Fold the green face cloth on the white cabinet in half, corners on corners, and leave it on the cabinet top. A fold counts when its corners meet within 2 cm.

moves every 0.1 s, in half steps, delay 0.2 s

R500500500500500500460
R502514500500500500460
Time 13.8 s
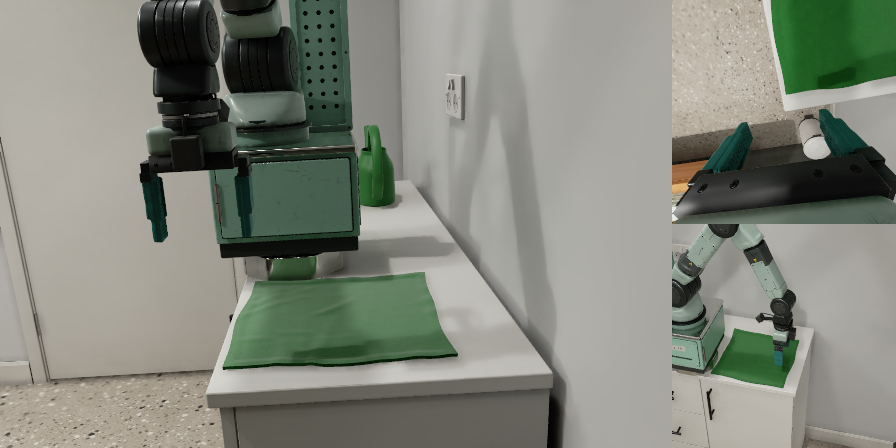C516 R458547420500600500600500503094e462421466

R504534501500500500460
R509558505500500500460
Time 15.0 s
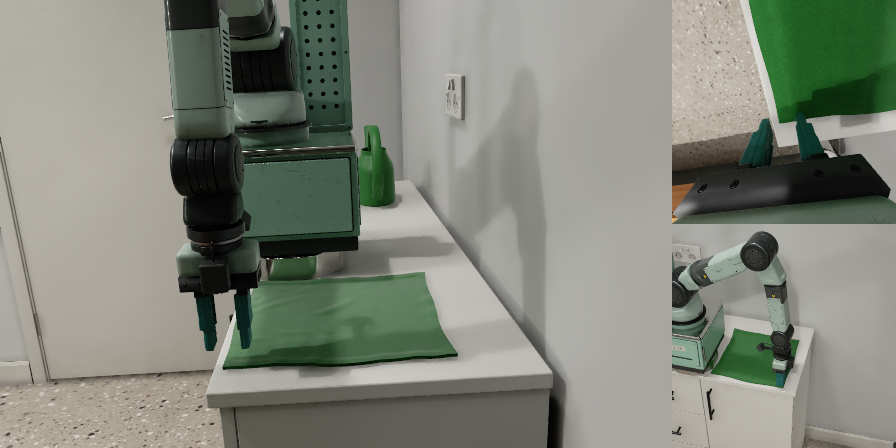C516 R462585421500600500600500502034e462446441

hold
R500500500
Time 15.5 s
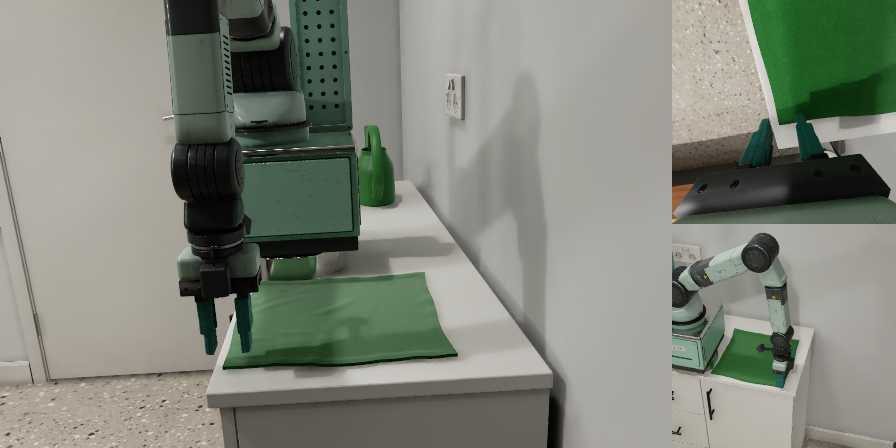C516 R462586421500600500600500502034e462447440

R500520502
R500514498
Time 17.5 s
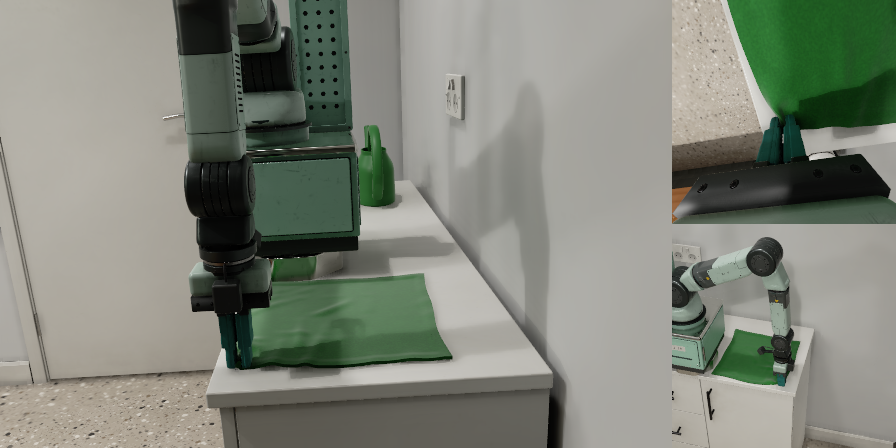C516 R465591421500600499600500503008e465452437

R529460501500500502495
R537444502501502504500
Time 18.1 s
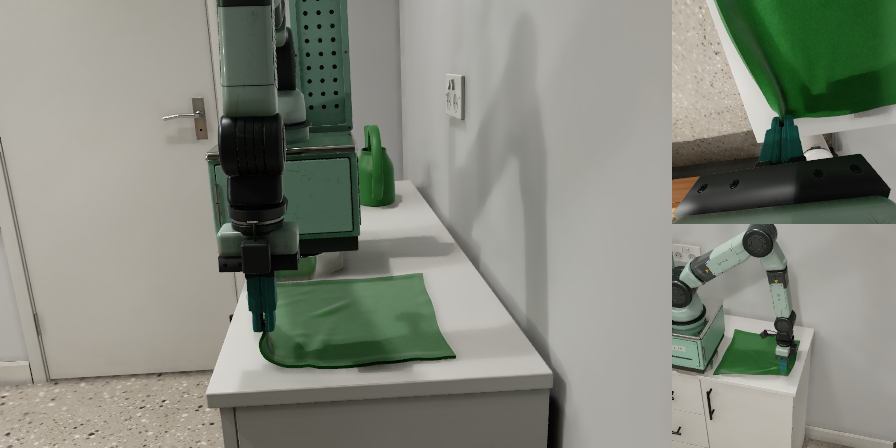C516 R475577422497600500600503502004e476442444

R578450505502502510500
R582458506502502510500
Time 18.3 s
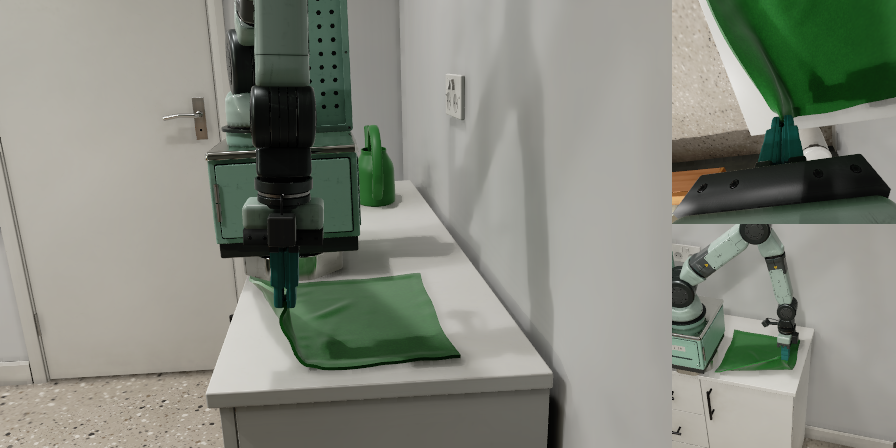C516 R483570422493600500600507501004e485436451

R586474506500502510500
R590488505499500508500
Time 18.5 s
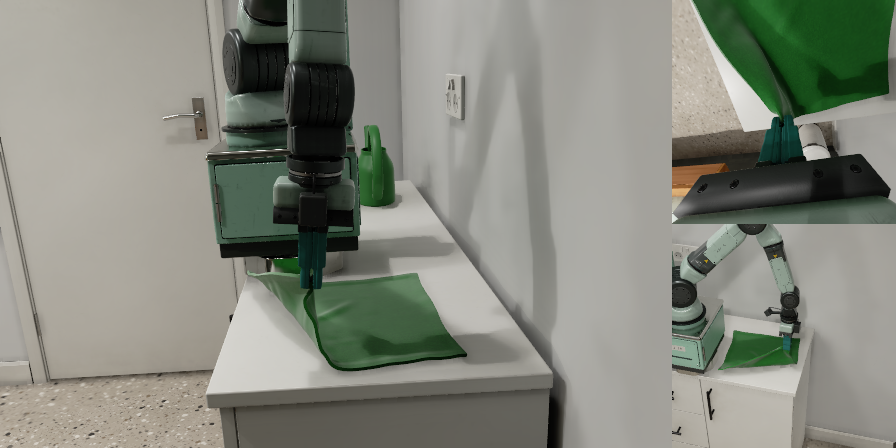C516 R491564423489599500599511500004e494433457

R584500504501500506500
R573510500501502506500
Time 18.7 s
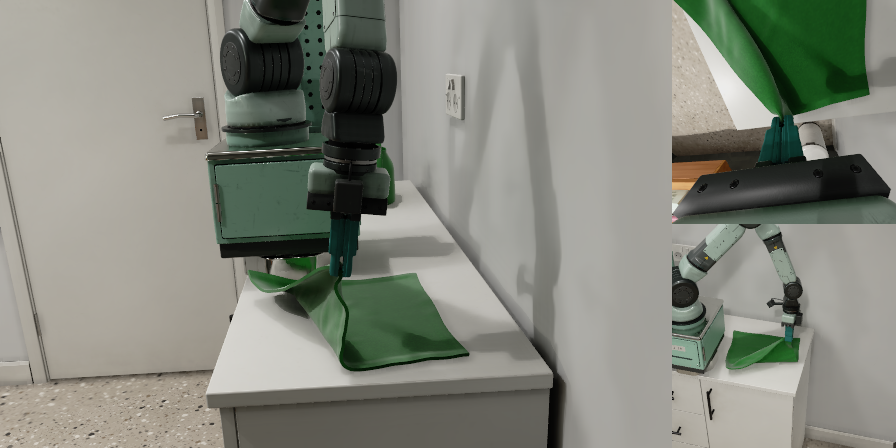C516 R501562424486599500599514500004e502432462

R557514498
R542514499
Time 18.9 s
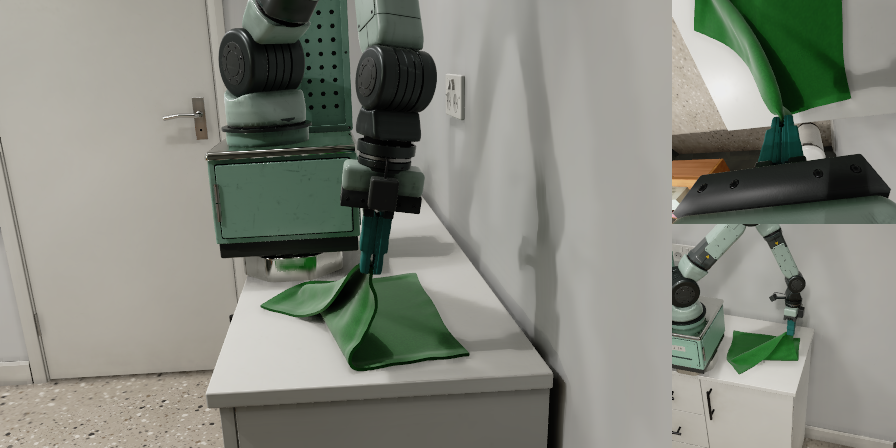C516 R510562424483599501599517499004e509434465

R522508500
hold
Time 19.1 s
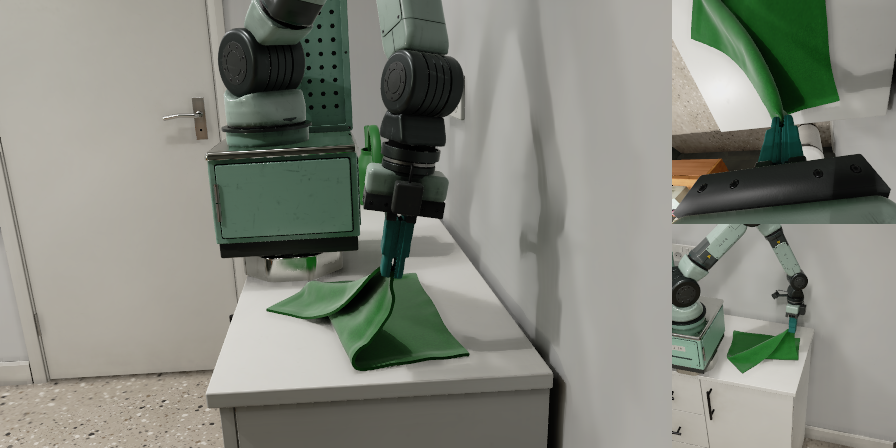C516 R515564424482598501598518499004e514437465

hold
hold
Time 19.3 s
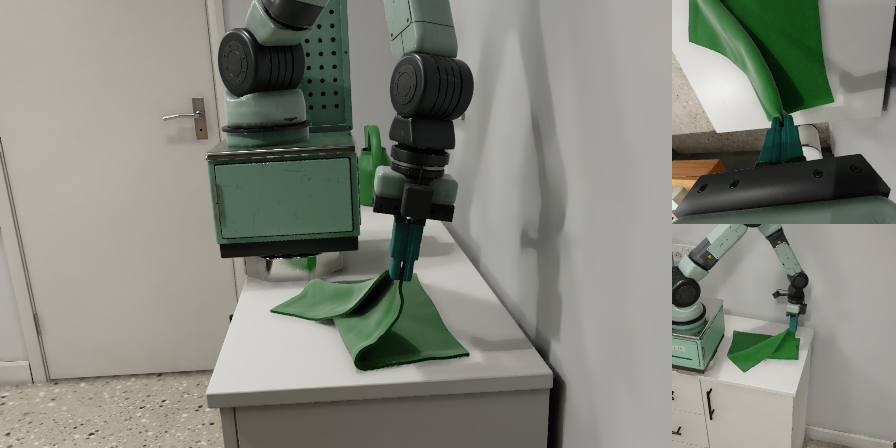C516 R517565424482598501598518499004e516438465

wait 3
R502500500
R513510496500498500500
R527520493
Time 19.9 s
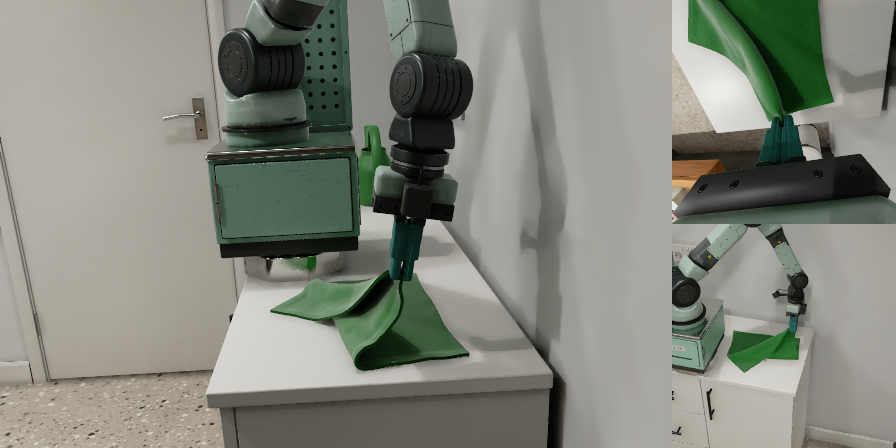C516 R517565424483598501598517499004e515438465

R539534491500496500500
R545544488498492500500
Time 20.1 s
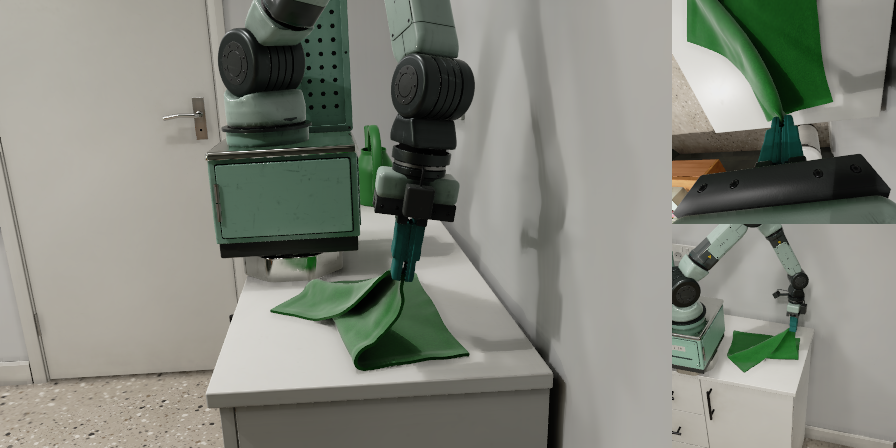C516 R518565423483598501598517499004e516439465

R542556487498490500500
R536560488498490500500
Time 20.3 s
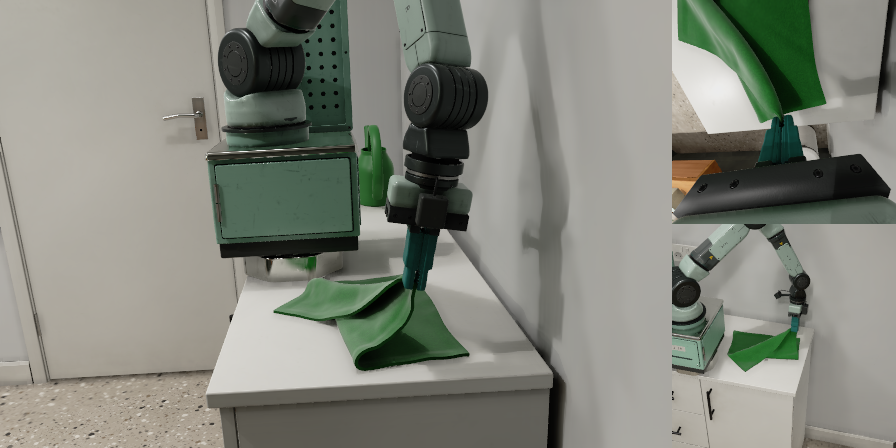C516 R523569422483598501598517501004e519442464

R525554490500492500500
R519548493500494498500
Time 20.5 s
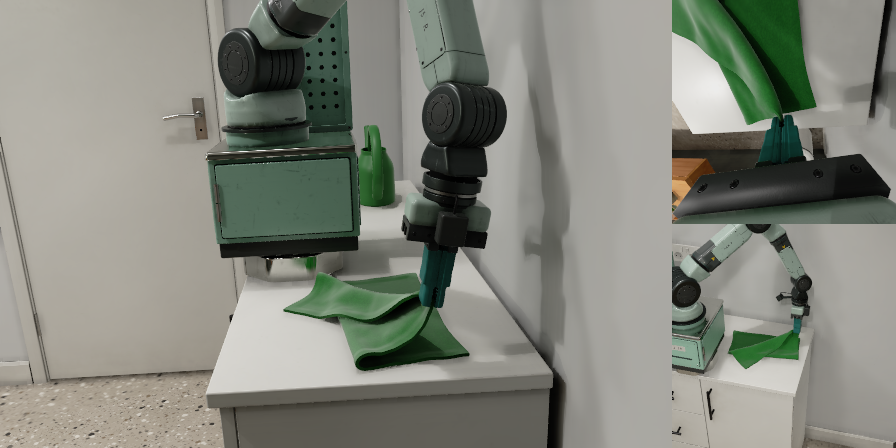C516 R527575421482598499598518504004e523448462

R511536494
R506522497
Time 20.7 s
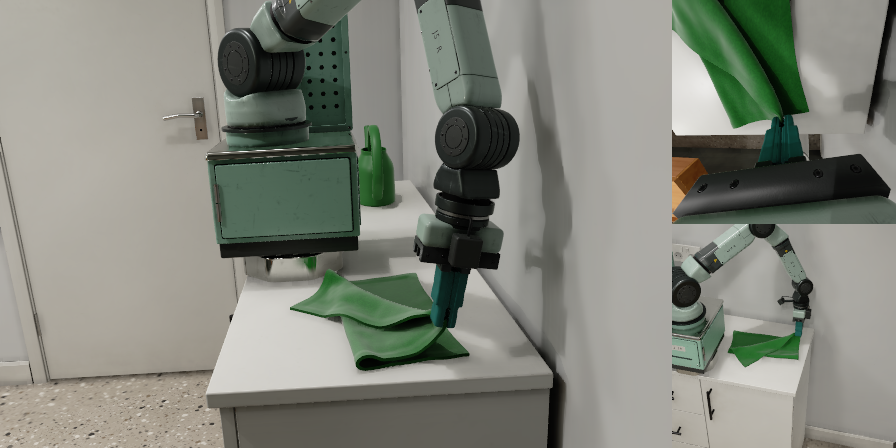C516 R530581420482598499598518507004e525454461

R502512500
hold
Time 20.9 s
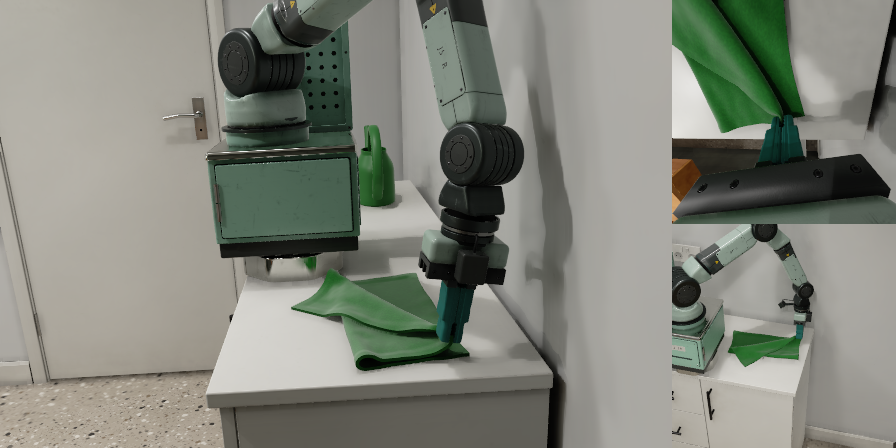C516 R532585419483599498598517508004e526457459

hold
hold
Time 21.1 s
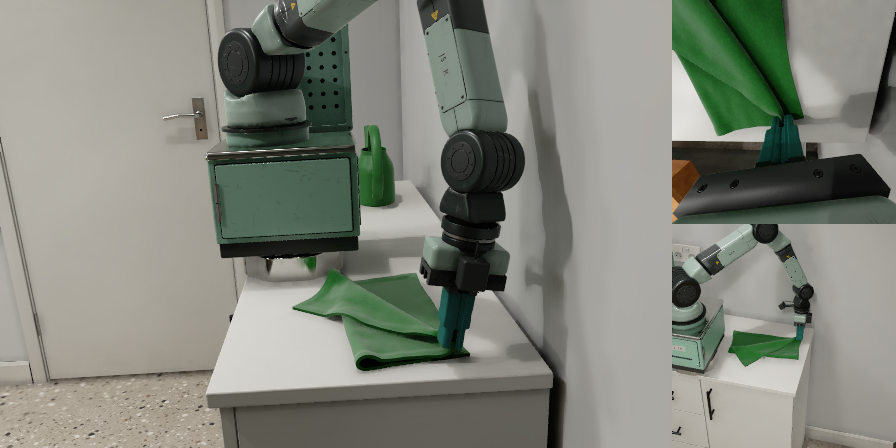C516 R532587419483599498598517508004e527459459

R500500500500498500530
hold
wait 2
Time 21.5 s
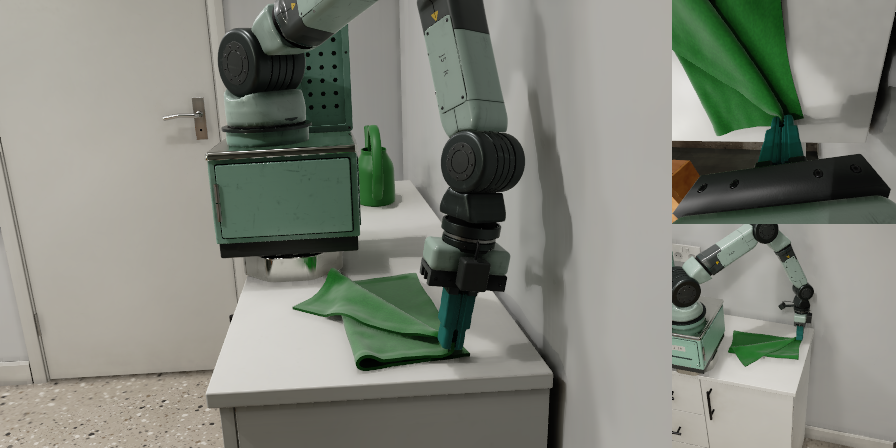C516 R532587419483599498598517509004e527459459

hold
hold
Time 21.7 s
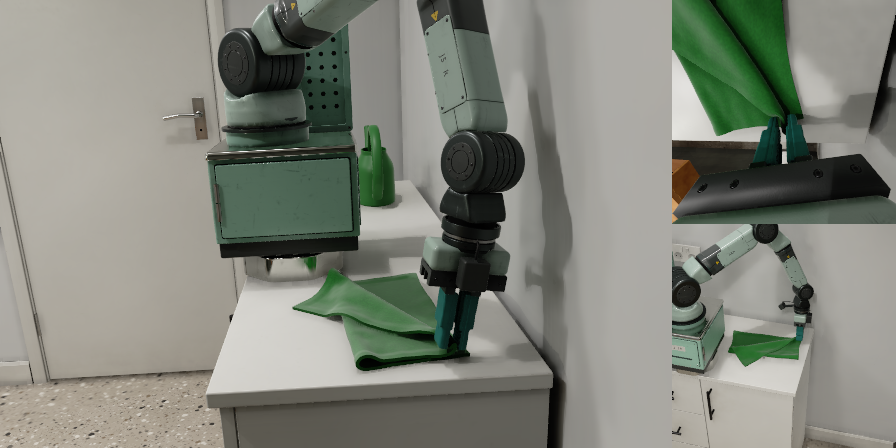C516 R532587419483599498598517509020e527459459

R502490500
R502472502
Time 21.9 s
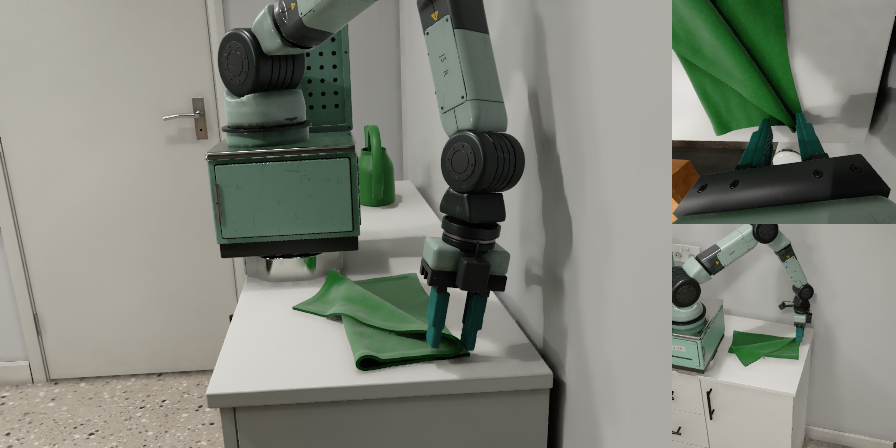C516 R532587419483599498598517509034e527459459

R495452509502500500500
R484438523506498499500
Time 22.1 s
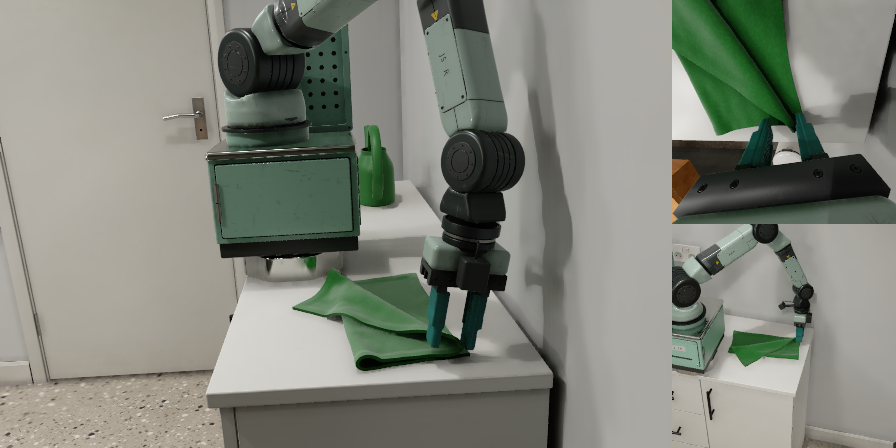C516 R532586419483599498598517509034e527458459

R464438539510492498500
R442446554516486497500
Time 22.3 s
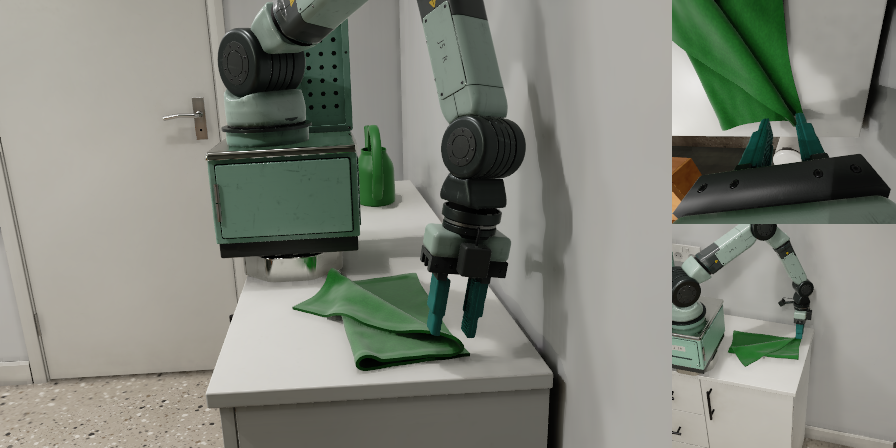C516 R532581420483599499598517509034e525454461

R428464565520484497500
R420480568520482497500
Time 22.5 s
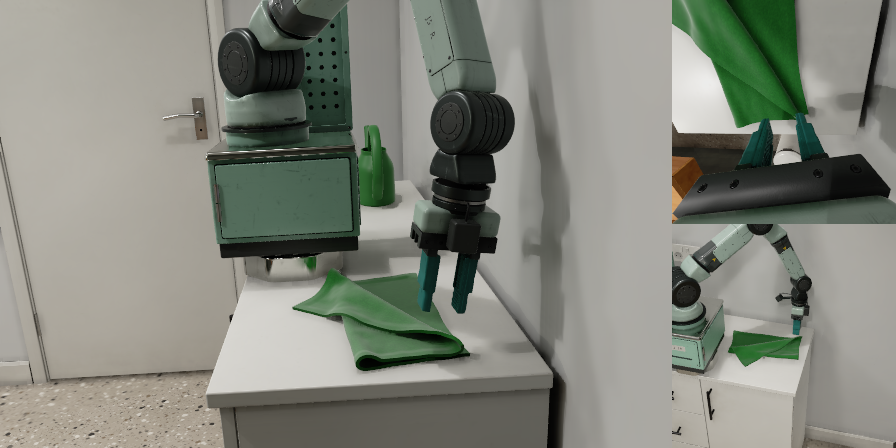C516 R528574424484599501598516512034e521446462

R419492571520482497500
R417500571522484496500
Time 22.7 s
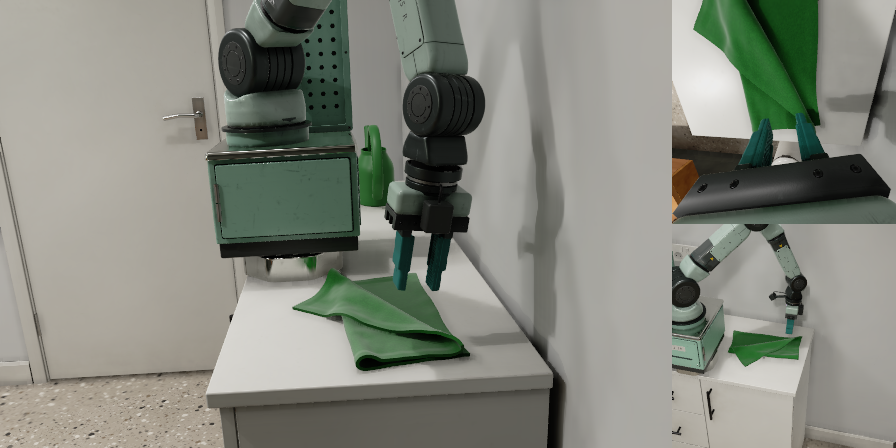C516 R521570431485599507597513520034e514440462

R415508571520484497500
R417516571517486495500
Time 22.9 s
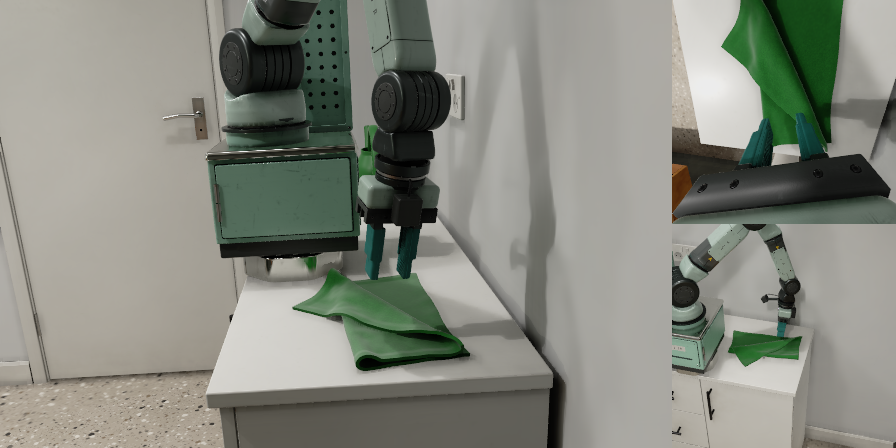C516 R512568438486598513596510527034e508436461

R420524568515488495500
R420534568514490498500
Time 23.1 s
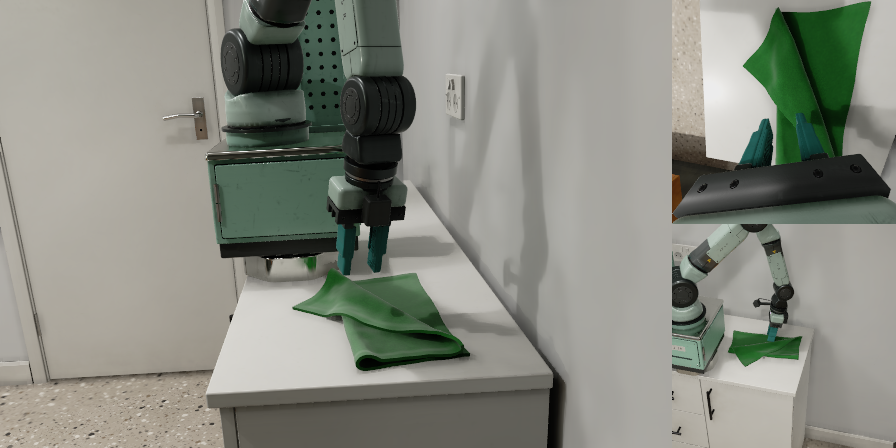C516 R502569446486597520594506534034e501435459

R431540560510494500500
R445542548
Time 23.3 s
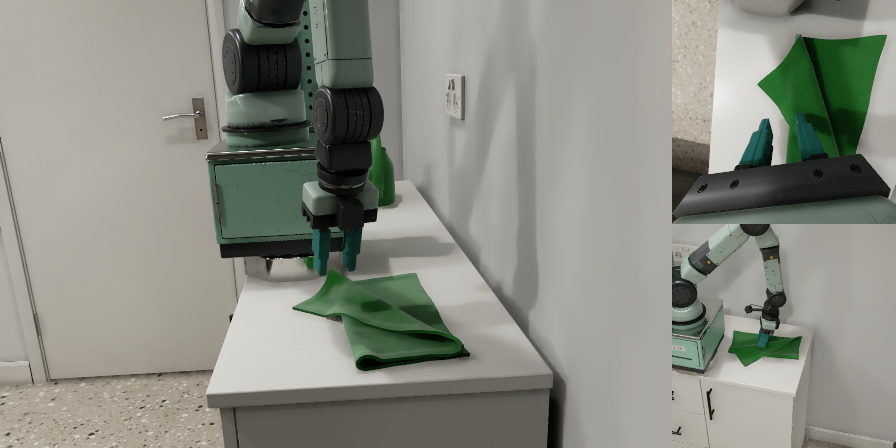C516 R494572454488596524592502538034e496435455

R459542535
R475536520
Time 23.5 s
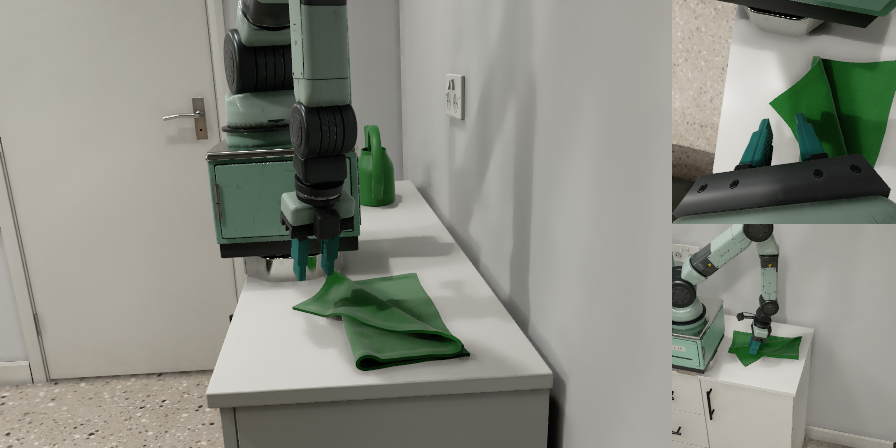C516 R486576461487595528591500541034e493439451

R486524513500498500500
R495510505
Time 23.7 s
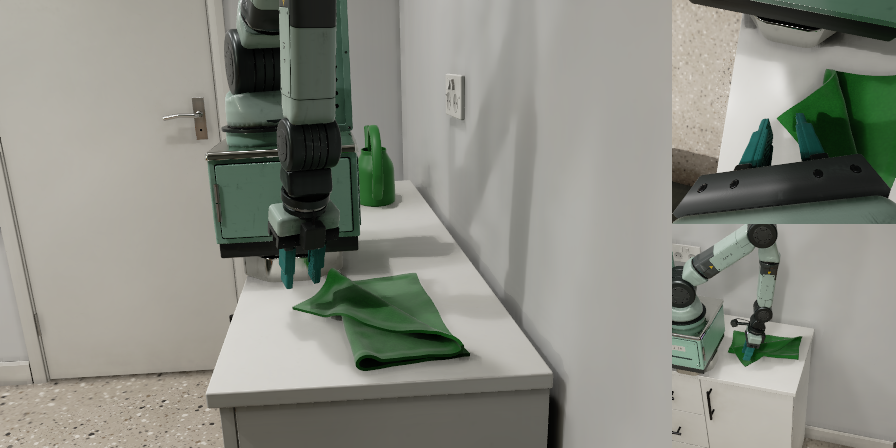C516 R482581465487595528591500541034e492444447

hold
hold
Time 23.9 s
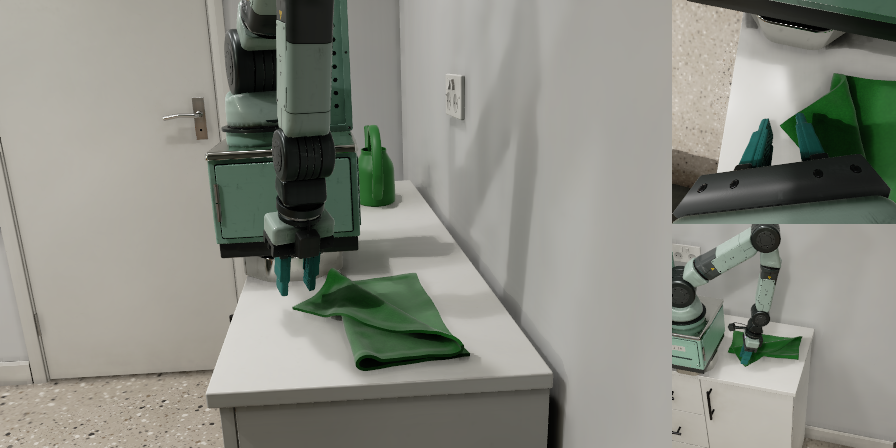C516 R480584466487595528591500541034e492447445

R500512500500502500500
R500524500
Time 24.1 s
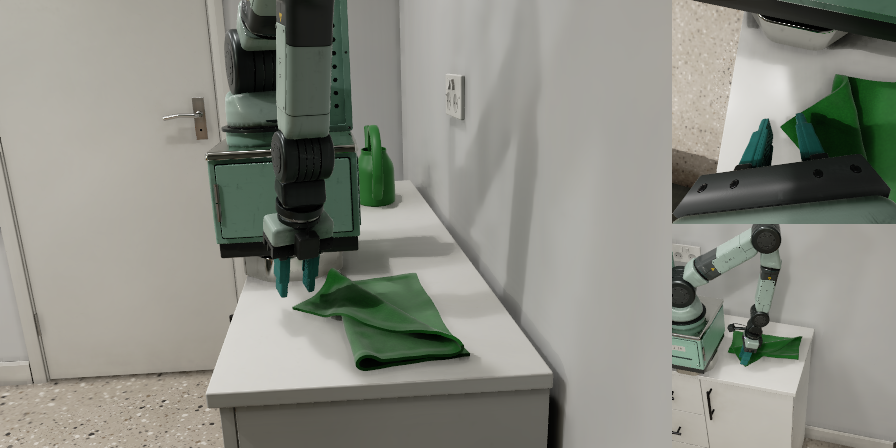C516 R480584466487595528591500541034e492447444

R500524500
R500520500
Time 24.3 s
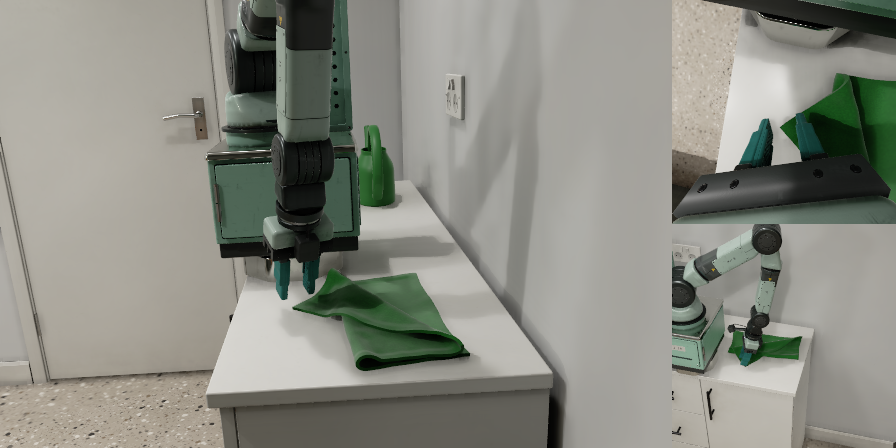C516 R480586467487595529591500541034e492448444

R500514500
R500510500
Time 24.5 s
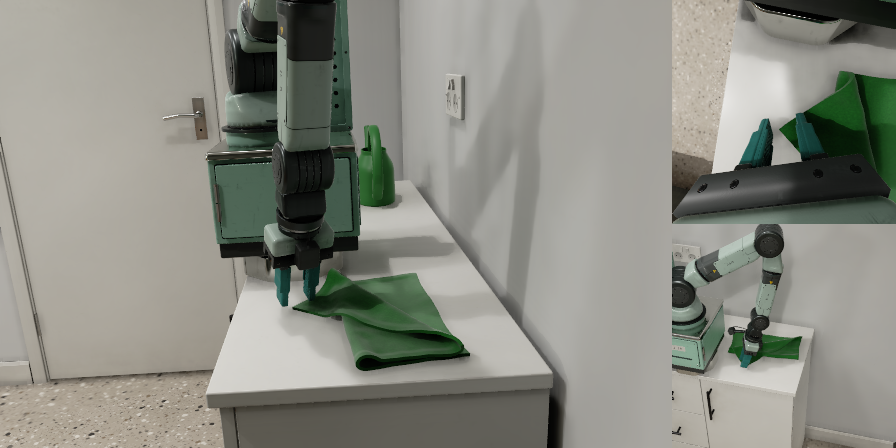C516 R480588466487595528591500541034e493451442

hold
R500504500498502500491
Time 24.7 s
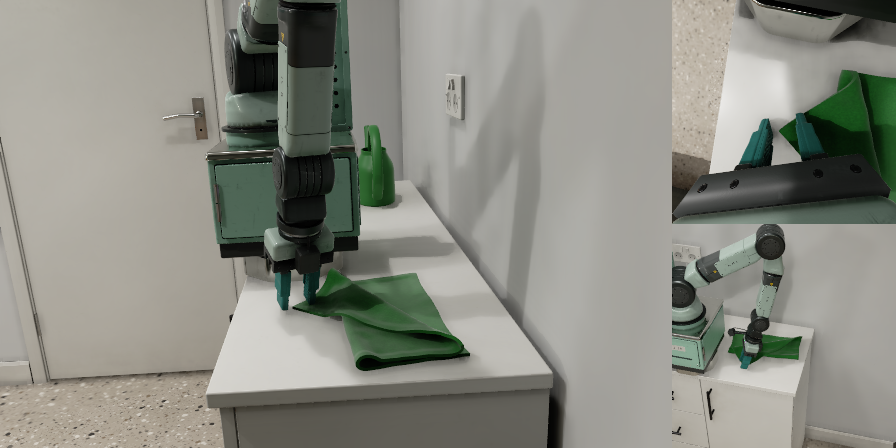C516 R480590467487595529591500541034e493453441

R502506500
R502504500500500500482
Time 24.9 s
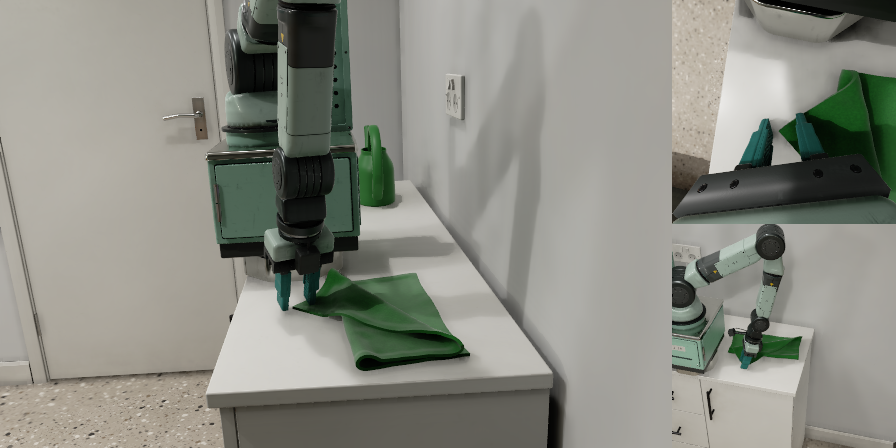C516 R480590467487595528591500541034e493453441

R504504501
R504506501500500500491
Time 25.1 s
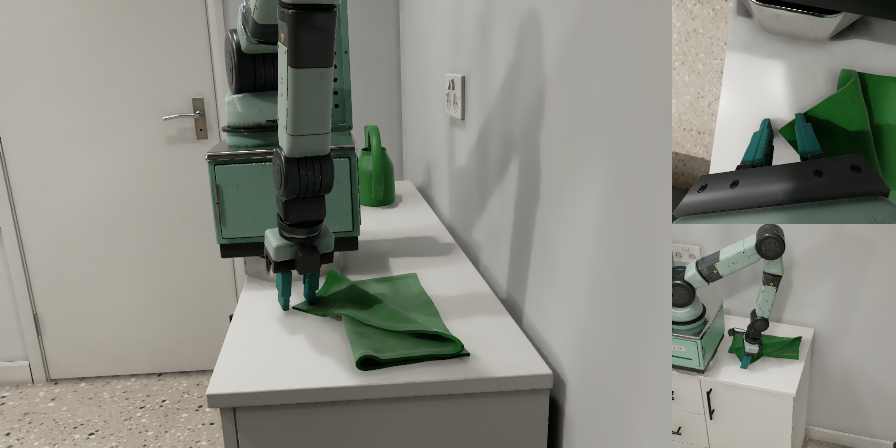C516 R480590467488595528592500540025e493453441

R507504503
R507504503498500500495
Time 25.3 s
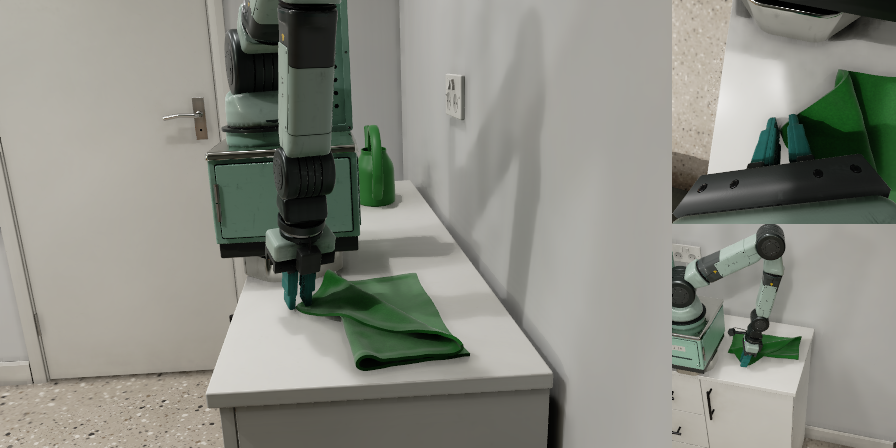C516 R480590467488595529592500540010e493453441

R509506503
R507504503
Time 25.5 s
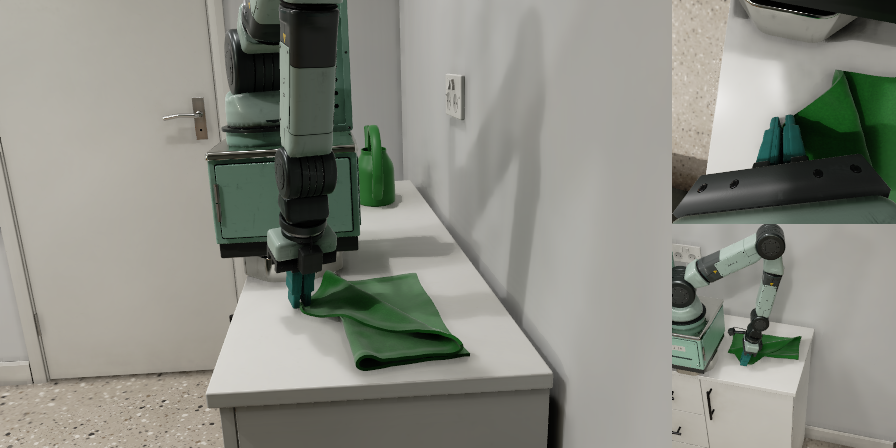C516 R481590467488595528592500540004e493453441

R505504503
hold
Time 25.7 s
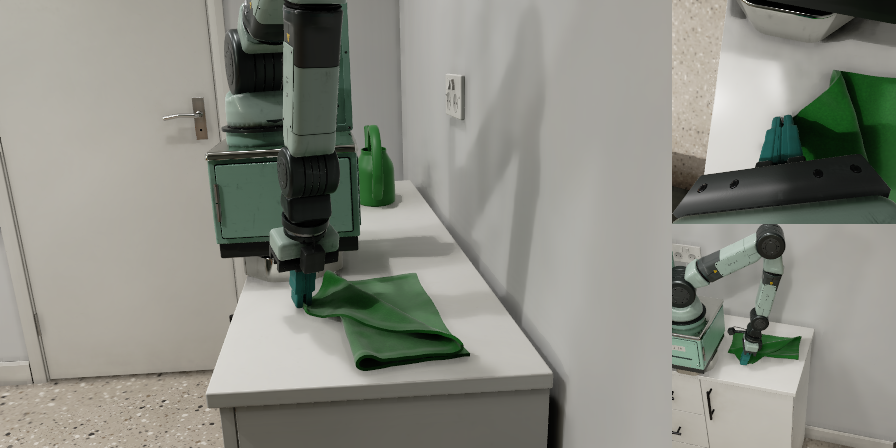C516 R482590467488595528592500540003e494453441

R502504502
hold
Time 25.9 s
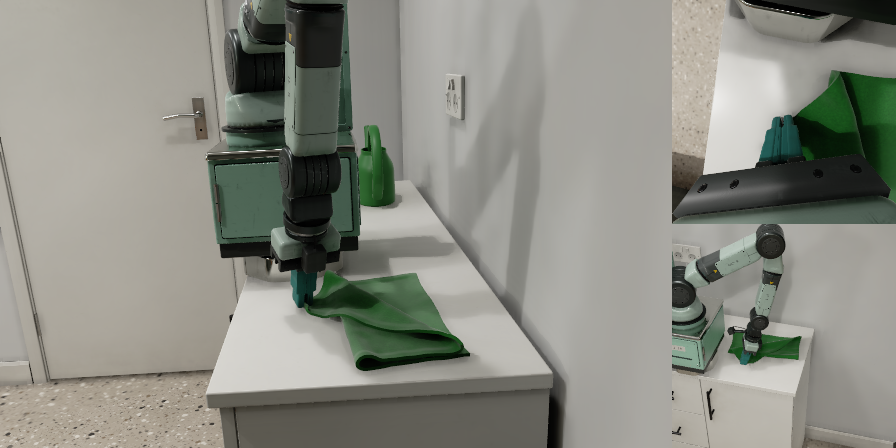C516 R482590467488595528592500540003e495453441

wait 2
R509490503
R515472504
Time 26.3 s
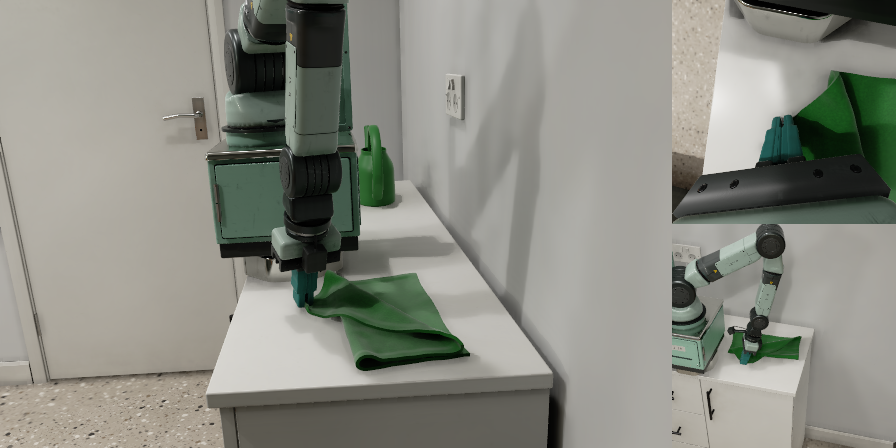C516 R482590468488595528592500540003e495453442

R523452504502502502500
R531436505504504501500
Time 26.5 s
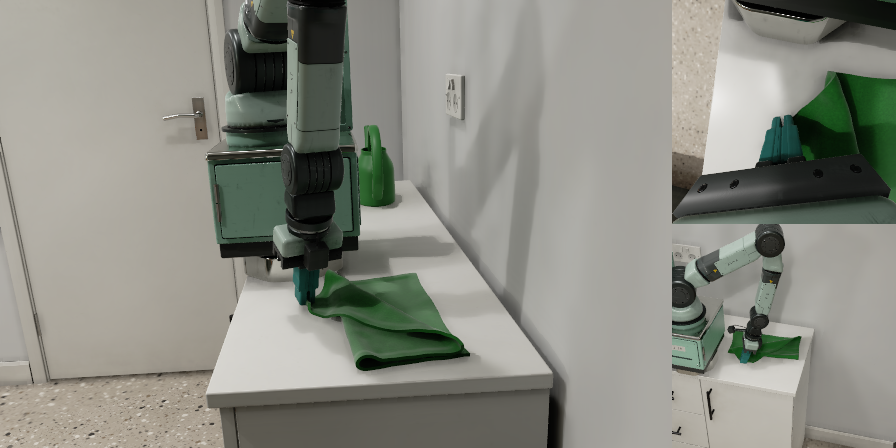C516 R484588468488595528592500540003e495452442

R542420507504506501500
R548414510504510501500
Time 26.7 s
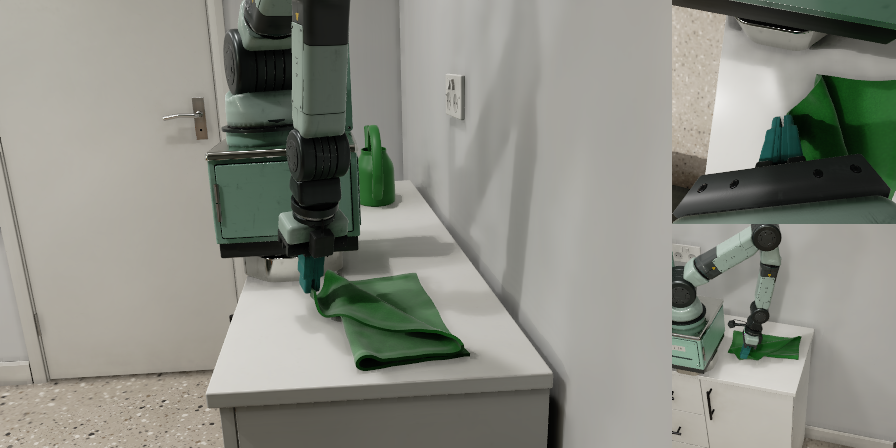C516 R486582468487595529592500539003e496447446

R559416510502510500500
R569422511500510498500
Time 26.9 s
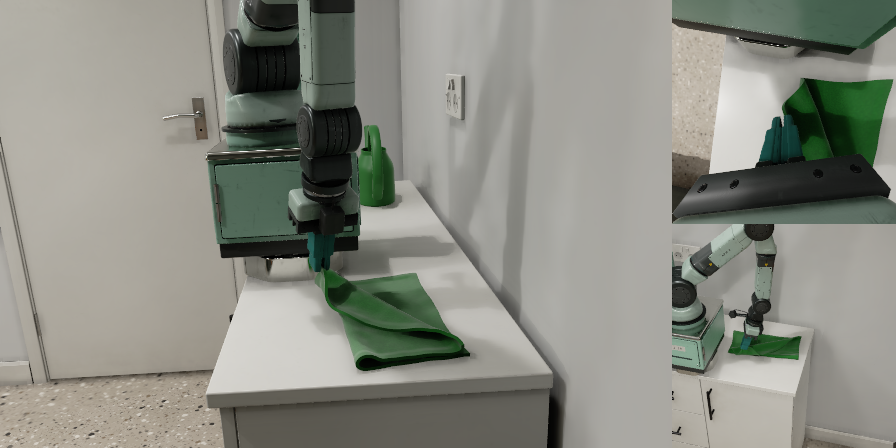C516 R491573469488595530593500537003e496438452

R577436511498510498500
R586448514498510498500
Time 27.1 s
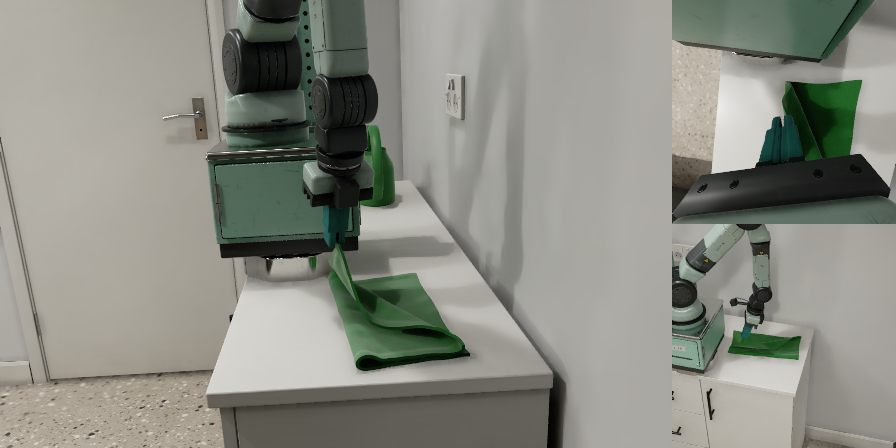C516 R498564470489595530594500533003e496430461

R583474524500508500500
R571502535502506500500
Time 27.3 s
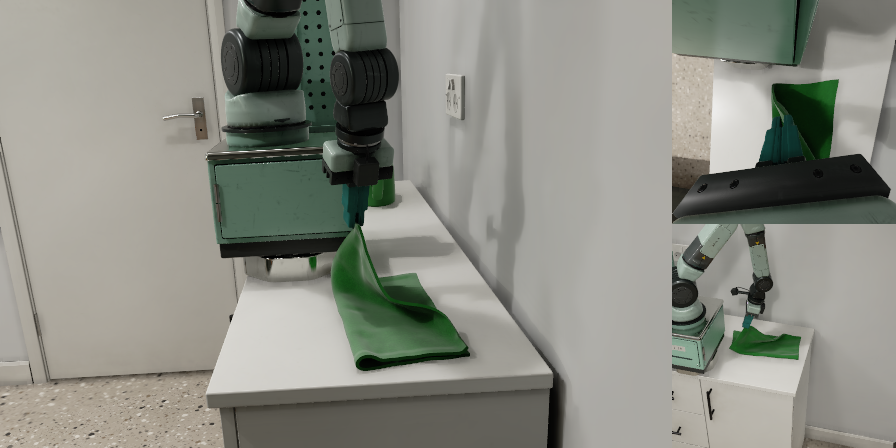C516 R506558471490595530595500530003e497424469

R552516534
R533518527500502498500
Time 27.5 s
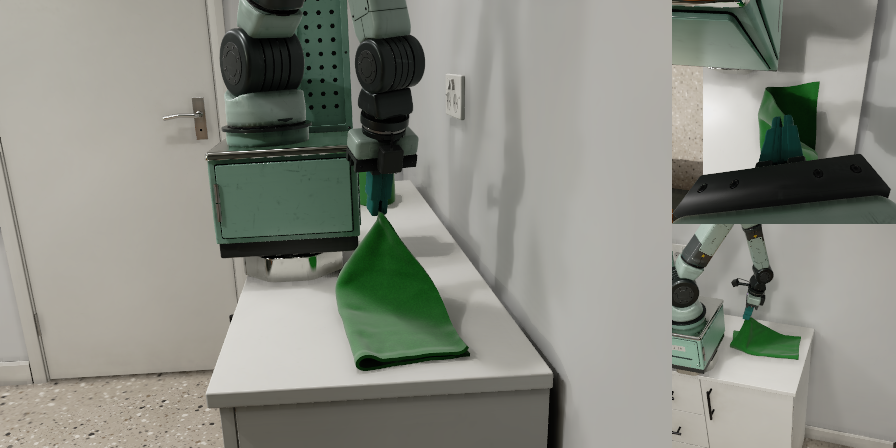C516 R515556474491595530596501527003e500422474

R517512515
hold
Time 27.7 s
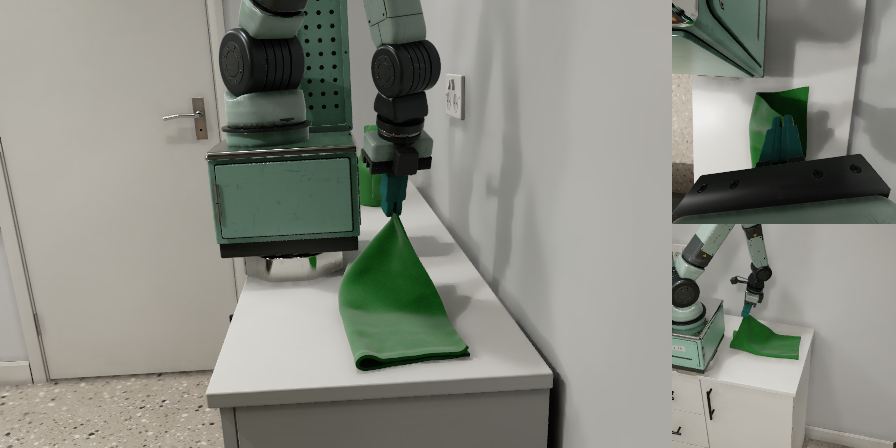C516 R520558478491595530596500526003e504424474

hold
hold
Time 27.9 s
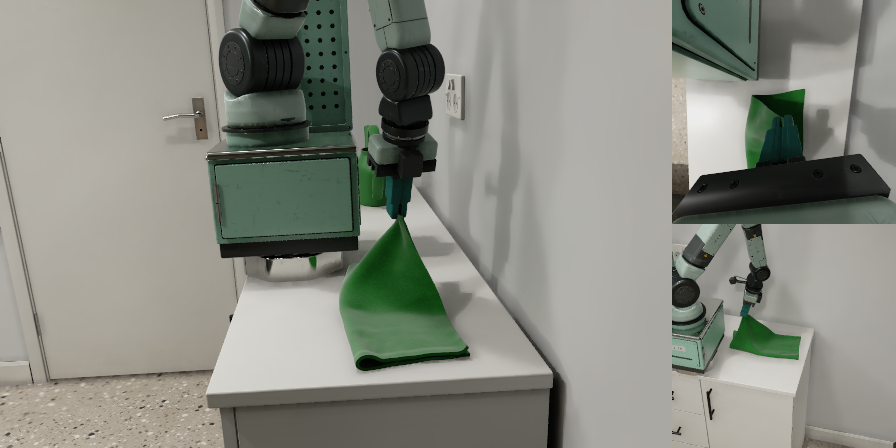C516 R521559479492595530597500526003e505425474

R500500500
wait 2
R506514513
R513530526
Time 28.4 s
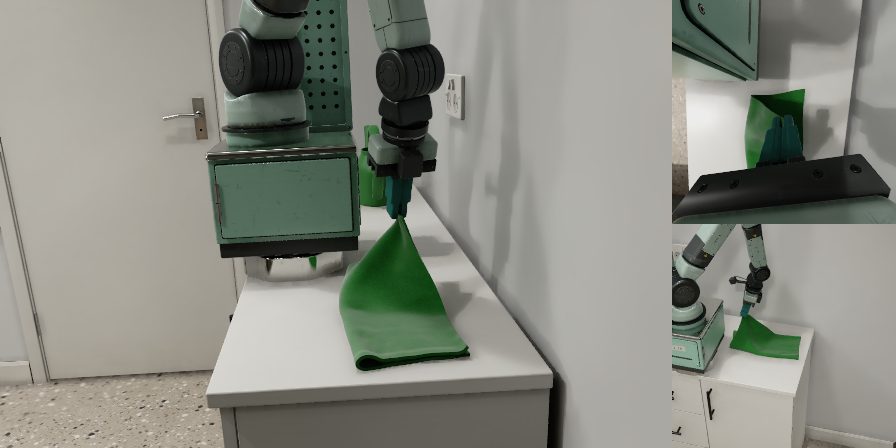C516 R521559479492595530597500526003e505425474

R516548536
R517560540
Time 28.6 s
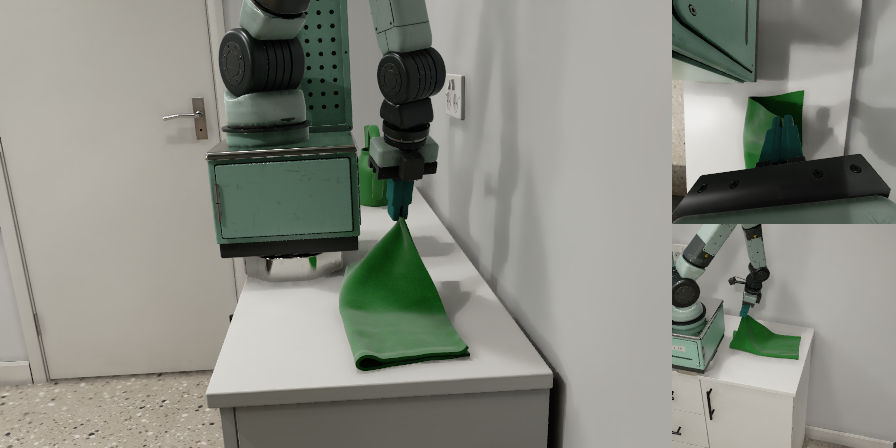C516 R522561481492595530597500526003e506426474

R515568540
R510572537
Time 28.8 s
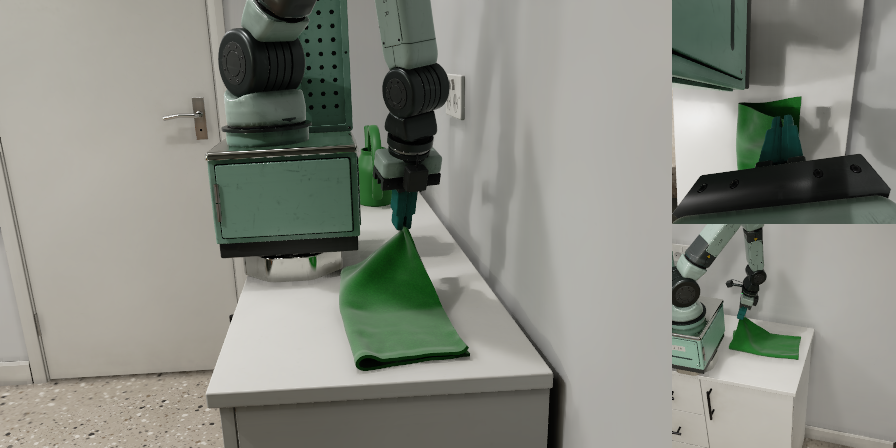C516 R524567485492595530597500526003e511430472

R505566530
R503554520
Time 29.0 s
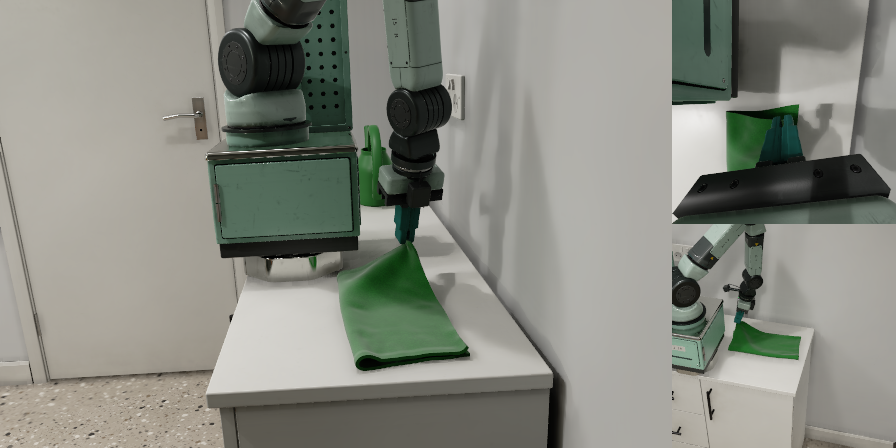C516 R526574489492595530597500526003e517436469

R502540512
R501528506
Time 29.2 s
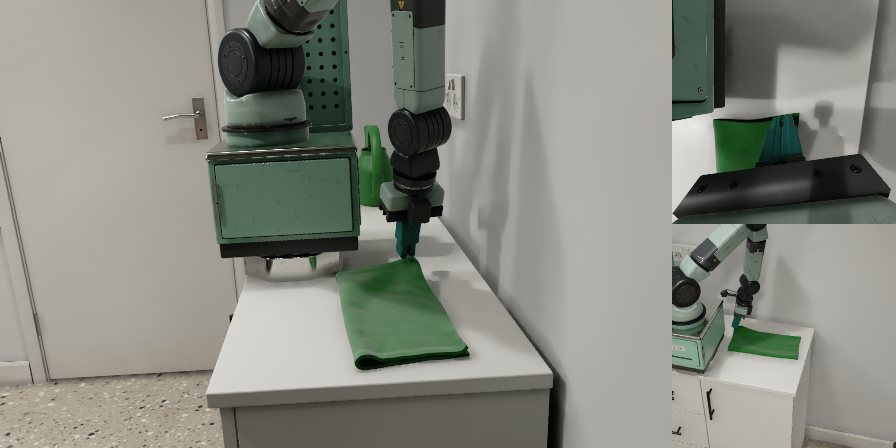C516 R526581492492595530597500526003e522443466

R500514502
hold
